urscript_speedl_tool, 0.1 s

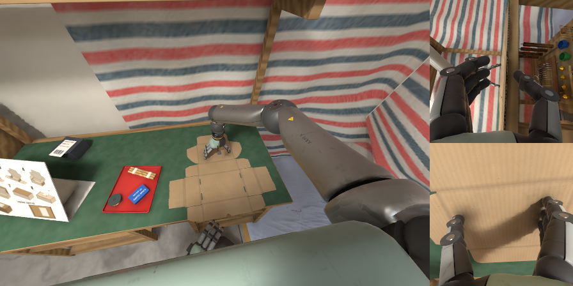R 15 708 513, 0 100 0, -99 0 -16, 126, tips 0 -75 145, 23 74 147, 0 74 146, -23 74 147. L 6 713 113, 58 0 81, 0 100 0, 39, tips 0 30 145, 23 -27 147, 0 -27 147, -23 -27 147. Base. Head -10 50. Camera 1468, 0 77 64, 100 0 0

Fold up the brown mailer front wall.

speedl(in_tool([0.000, 0.000, 0.000, 0.00, 0.00, 0.00]), a=5) # right
rq_move(0) # right
set_thumb([0.000, 0.000, 0.000]) # right
set_index([0.000, 0.000, 0.000]) # right
set_middle([0.000, 0.000, 0.000]) # right
set_ring([0.000, 0.000, 0.000]) # right
speedl(in_tool([-0.047, -0.002, 0.050, 0.00, 0.00, 0.00]), a=5) # left
rq_move(174) # left
set_thumb([0.000, 0.000, 0.000]) # left
set_index([0.000, 0.000, 0.000]) # left
set_middle([0.000, 0.000, 0.000]) # left
set_ring([0.000, 0.000, 0.000]) # left
set_base([0.000, 0.000, 0.00])
set_head([0.00, 0.00])
